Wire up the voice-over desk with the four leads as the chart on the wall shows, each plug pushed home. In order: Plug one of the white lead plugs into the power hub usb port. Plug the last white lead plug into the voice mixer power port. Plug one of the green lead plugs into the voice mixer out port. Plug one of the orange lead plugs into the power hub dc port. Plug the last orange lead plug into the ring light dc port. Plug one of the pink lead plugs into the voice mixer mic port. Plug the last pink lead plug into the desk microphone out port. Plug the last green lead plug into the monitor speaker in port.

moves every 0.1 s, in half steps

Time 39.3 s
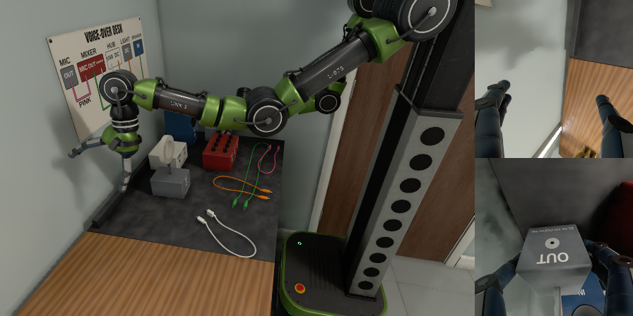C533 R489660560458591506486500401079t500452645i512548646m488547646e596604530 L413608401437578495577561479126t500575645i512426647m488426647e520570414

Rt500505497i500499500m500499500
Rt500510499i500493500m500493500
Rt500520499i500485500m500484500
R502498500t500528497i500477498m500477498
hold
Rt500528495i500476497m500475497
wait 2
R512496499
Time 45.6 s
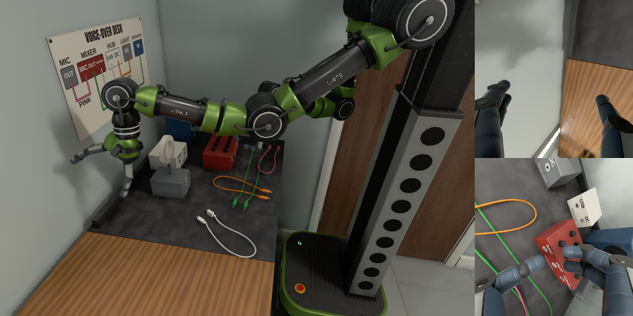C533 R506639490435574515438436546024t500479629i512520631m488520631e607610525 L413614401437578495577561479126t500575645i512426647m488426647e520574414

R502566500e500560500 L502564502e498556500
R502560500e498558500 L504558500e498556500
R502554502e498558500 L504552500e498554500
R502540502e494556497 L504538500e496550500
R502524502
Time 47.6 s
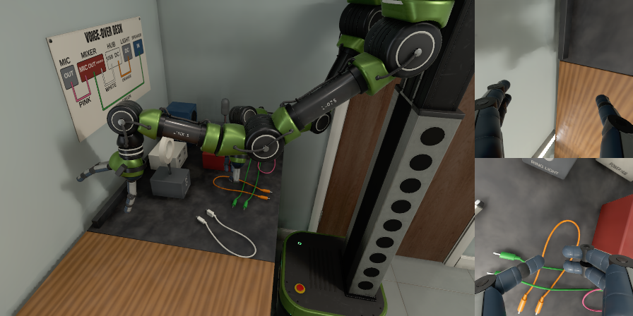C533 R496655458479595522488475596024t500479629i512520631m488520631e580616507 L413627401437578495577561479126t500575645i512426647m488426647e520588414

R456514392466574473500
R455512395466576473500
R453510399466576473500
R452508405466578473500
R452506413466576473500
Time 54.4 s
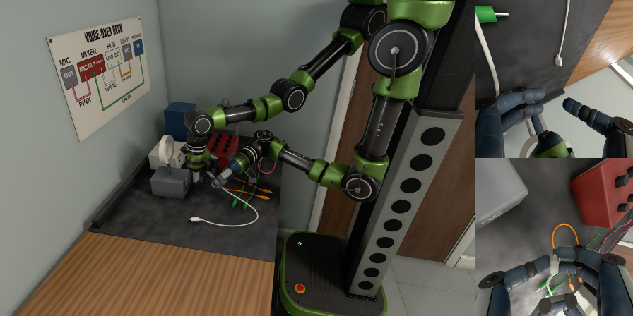C533 R478653459528588538552452571005t500488629i512511630m488511630e547587491 L483647437427560467488442420023t500520627i512480630m488480630e595625418

L526500653443516483500t500500501i500501500m500501500
L522498635455512486500t500502502i500500501m500500501
L517496594473508491500
L511496555
L506498525494502497500
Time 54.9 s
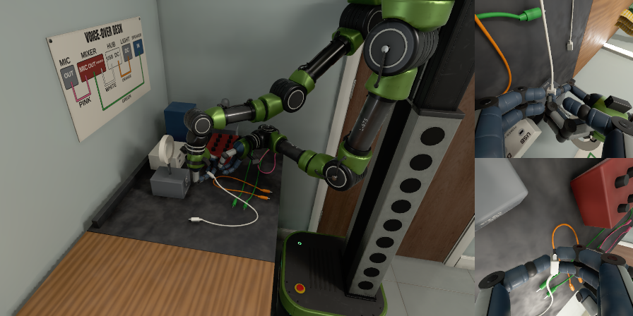C533 R478653459528588538552453571005t500488629i512511630m488511630e548587491 L488647459429555456477423441024t500521629i512480630m488480630e586624428

Lt500501500
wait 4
L500498500
hold
L500500500
hold
hold
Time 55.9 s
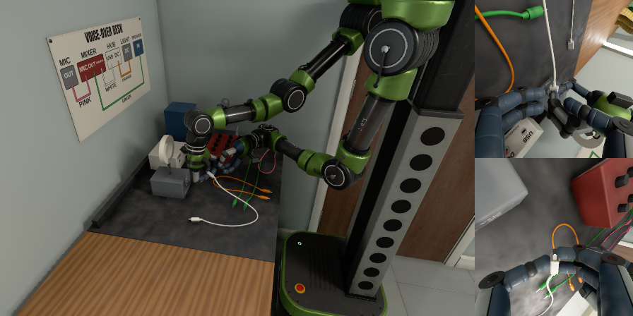C533 R478653459528588538552452571005t500488629i512511630m488511630e548587491 L487647460429555456476422442025t500522629i512480631m488480631e586624429

hold
L491506493
L481514486500500502500
L475518484
L475518484
L479516488
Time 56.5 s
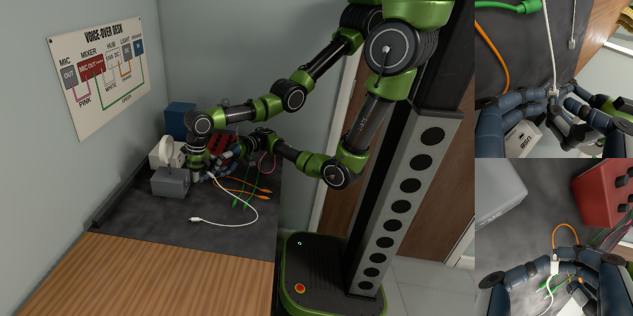C533 R478653459528588538552452571005t500488629i512511630m488511630e548587491 L484650458429555456477422442025t500522629i512480631m488480631e585624429

L481516488
L481514488
L483514488
hold
L494504495
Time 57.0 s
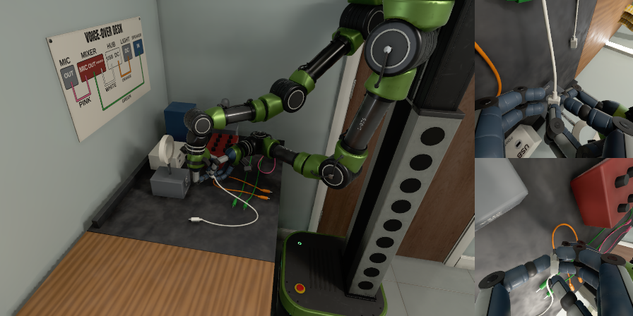C533 R478653459528588538552452571005t500488629i512511630m488511630e548587491 L480653456429554456477422442025t500522629i512480631m488480631e584623429

hold
Lt500496500i500504500m500504500
Lt500495500i500505500m500505500
Li500505500m500505500
Lt500495500i500505500m500505500
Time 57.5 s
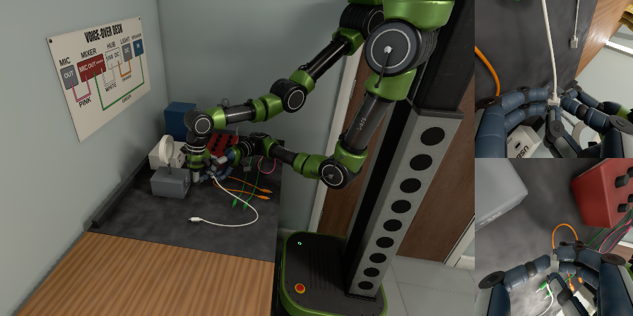C533 R478653459528588538552452571005t500488629i512511630m488511630e548587491 L480653455429554456477422442017t500517629i512484631m488484631e583623429

Lt500495500i500505500m500500499
Lt500501500i500505500m500499500
Lt500501500i500505500
Li500505500
Rt500504498m500497500 Li500505500
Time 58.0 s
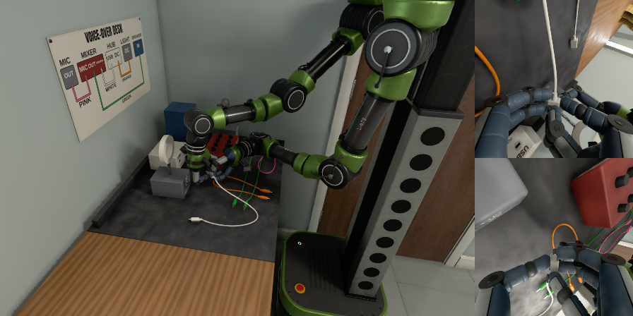C533 R478653459528588538552452571005t500488629i512511630m488511630e548587491 L480653455429554456477422442013t500517630i512490631m488483631e583623429

Lt500498499i500501499m500502499
Lt500495498i500502498m500504499
Lt500493496i500504497m500505498
hold
Rt500503498m500498499 Lt500496498i500503498
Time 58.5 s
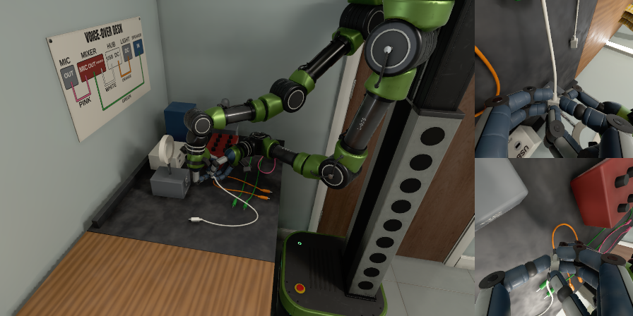C533 R478653459528588538552452571005t500489629i512511630m488512631e548587491 L480653455429554456477422442010t500515629i512490631m488484630e583623429

Rt500501500i500499500m500499500
Rt500499500i500501500m500501500
Rt500498500i500502500m500502500
Rt500496500i500504500m500503500
Rt500496500i500504500m500504500
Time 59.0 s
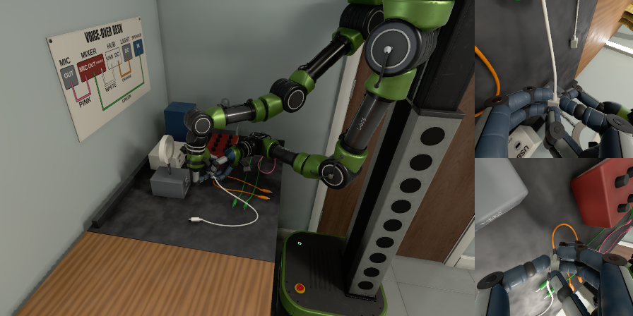C533 R478653459528588538552452571010t500486629i512513630m488513632e548587491 L480653455429554456477422442010t500515629i512490631m488485630e583623429

Rt500496500m500504500
Rm500502499
hold
R500494500
R498488496
R497476492
